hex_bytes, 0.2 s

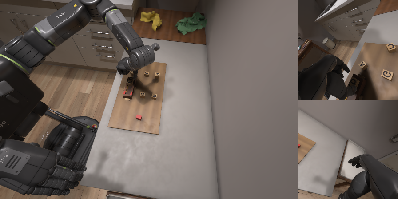R -216 387 31, 0 100 0, 95 0 -32, 96, tips 15 -12 123, 21 106 124, 4 106 125, -13 107 122, -28 104 102. L -86 559 455, 0 100 -1, 75 -1 -67, 24, tips 15 -20 124, 15 -74 126, 6 -43 73, -10 -40 63, -22 -39 57. Camera 638, 2 87 49, 100 -2 0

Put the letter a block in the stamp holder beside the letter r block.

80080080080080080000080080080080080080080080080080080080080080080088977C7FB81180CCA3BFE8008008008008008008038028108017FF8107F97F880D
